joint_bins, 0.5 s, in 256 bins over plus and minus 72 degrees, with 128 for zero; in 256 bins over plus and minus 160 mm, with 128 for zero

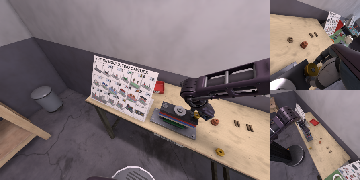R joints 125 13 -140 113 -87 76 -26, 459 -126 150, 0 0 -100, 36 -93 0, 15, tips 12 20 104, 13 58 105, 6 37 53, -9 36 47, -18 35 43. Torso joints 682. Base. Camera 124 33 564, 63 30 -72, 43 -90 0

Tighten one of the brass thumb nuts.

125 124 128 115 147 135 140 2 129 129 129 128 128 128 128 128 128 128 128 128 128 128 128 128 128 128 128
